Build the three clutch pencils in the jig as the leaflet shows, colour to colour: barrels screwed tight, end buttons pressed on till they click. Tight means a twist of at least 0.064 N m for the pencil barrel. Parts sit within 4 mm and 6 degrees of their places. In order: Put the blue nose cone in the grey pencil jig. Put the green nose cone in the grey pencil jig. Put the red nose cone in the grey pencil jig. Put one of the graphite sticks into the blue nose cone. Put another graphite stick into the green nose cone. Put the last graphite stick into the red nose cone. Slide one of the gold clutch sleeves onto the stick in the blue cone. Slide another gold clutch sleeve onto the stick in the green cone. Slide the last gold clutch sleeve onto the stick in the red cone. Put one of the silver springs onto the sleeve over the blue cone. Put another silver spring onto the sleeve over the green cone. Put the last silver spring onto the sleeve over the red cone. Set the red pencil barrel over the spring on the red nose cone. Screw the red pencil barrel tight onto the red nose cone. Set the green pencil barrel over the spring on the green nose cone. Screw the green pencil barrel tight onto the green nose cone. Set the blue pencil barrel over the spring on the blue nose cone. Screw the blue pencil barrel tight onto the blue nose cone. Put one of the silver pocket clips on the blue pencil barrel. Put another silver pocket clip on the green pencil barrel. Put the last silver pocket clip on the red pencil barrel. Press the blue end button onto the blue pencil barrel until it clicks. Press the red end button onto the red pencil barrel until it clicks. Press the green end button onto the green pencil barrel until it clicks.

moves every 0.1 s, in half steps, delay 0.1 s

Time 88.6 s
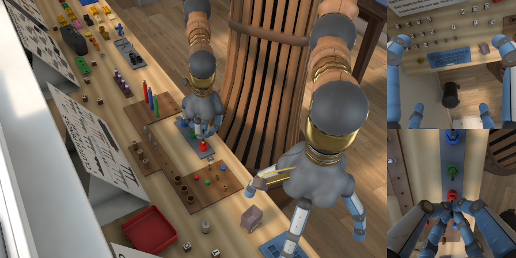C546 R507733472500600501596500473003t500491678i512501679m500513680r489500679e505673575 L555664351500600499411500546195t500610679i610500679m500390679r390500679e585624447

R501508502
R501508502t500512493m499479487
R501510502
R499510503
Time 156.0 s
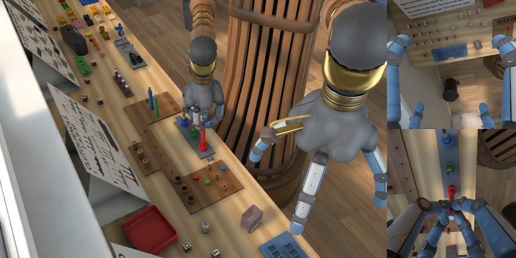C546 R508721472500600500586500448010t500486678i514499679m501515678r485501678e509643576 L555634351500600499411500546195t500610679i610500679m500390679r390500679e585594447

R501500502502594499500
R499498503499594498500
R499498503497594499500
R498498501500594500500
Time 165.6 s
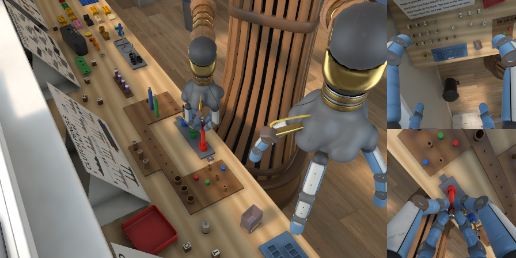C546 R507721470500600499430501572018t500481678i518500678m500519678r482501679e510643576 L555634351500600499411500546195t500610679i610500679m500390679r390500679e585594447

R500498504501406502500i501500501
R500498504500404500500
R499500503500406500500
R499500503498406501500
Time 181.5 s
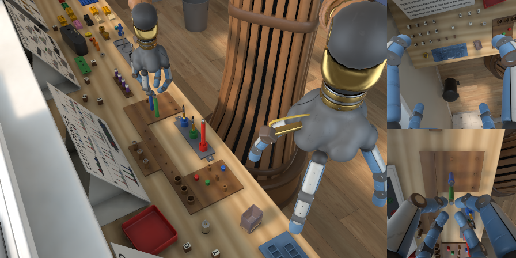C546 R464717514500600501596500472026t500477679i522500679m500523679r478500679e443621612 L555634351500600499411500546195t500610679i610500679m500390679r390500679e585593447

hold
hold
hold
R501514502
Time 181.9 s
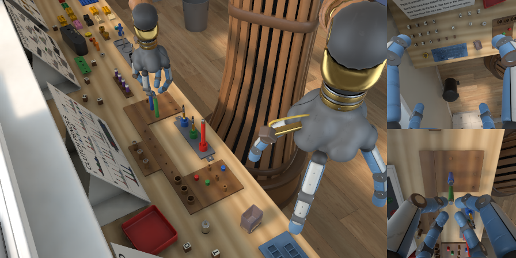C546 R465718514500600501596500472026t500477679i522500679m500523679r478500679e443621612 L555634351500600499411500546195t500610679i610500679m500390679r390500679e585593447

R501532502e526520495
R503542501e544530498
R503544503e537524495
R501534502
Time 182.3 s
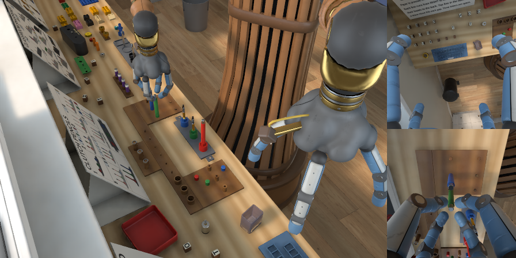C546 R465726514501600501596500472026t500477679i522500679m500523679r478500679e450625612 L555634351500600499411500546195t500610679i610500679m500390679r390500679e585593447

R501522502t500504499i498500500m500498500r502500500
R501510502t500506499i496500500m500495500r505500500
R501504502
Rt500504500i495500500m500495500r505500500
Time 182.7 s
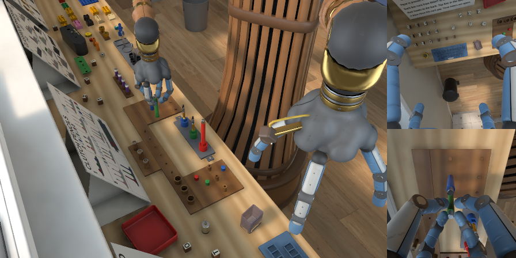C546 R465730514501600501596500472018t500482678i519500679m500519679r481500679e451626612 L555634351500600499411500546195t500610679i610500679m500390679r390500679e585593447

Rt500504500i495500500m500495500r505500500
Rt500504500i495500500m500495500r505500500
R501494502t500504500i495500500m500495500r506500500
R501480502t500502498i496500497m500495497r505500497
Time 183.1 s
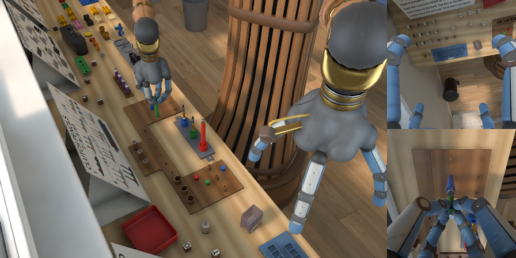C546 R465729514500600501596500472012t500484679i516500680m500516680r484500680e451626612 L555634351500600499411500546195t500610679i610500679m500390679r390500679e585593447

R501460502500496500500t500507495i488500492m500487492r513500492
R502438499500474500500t500512492i481500487m500480487r519500487
R509422496500450500500t500514492i480500487m500480487r520500487e461476493
R525414486500440500500i481500489m500481488e479490484
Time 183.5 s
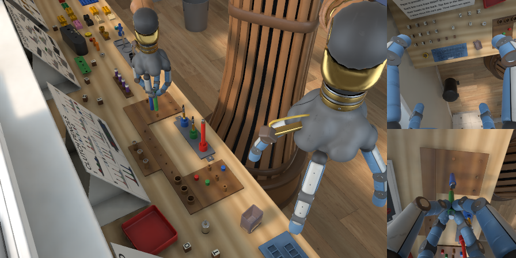C546 R464719514500600501599500486010t500485678i515500678m500514678r486500679e447623613 L555634351500600499411500546195t500610679i610500679m500390679r390500679e585593447

R541416474500438500500t500513493e509512473
R559428458500438500500e539536457
R575444448500438500500e564550442
R582460439501438502500e581556431
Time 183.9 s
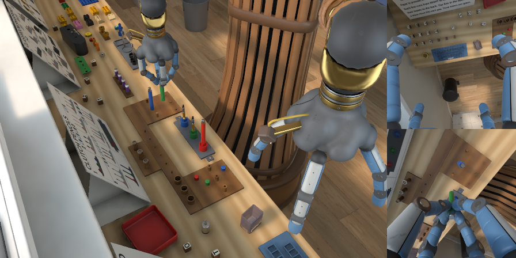C546 R476701505500600500592500538009t500486678i515500678m500514678r486500678e451628606 L555634351500600499411500546195t500610679i610500679m500390679r390500679e585594447

R583472437501438502500e594556426
R580486440500440500500e602552431
R571498445500440500500e608544440
R558512457499438503500e603534455
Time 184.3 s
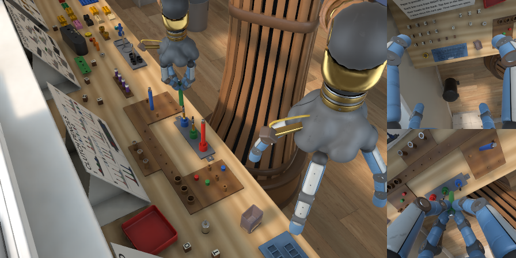C546 R490697493500600501570499572009t500486678i515500678m500514678r486500678e466636595 L555634351500600499411500546195t500610679i610500679m500390679r390500679e585594447

R544522470499438503500e589524471
R524524484498440501500e569518485
R511520494498444501500e550512496
R504512499498466501500e527506498
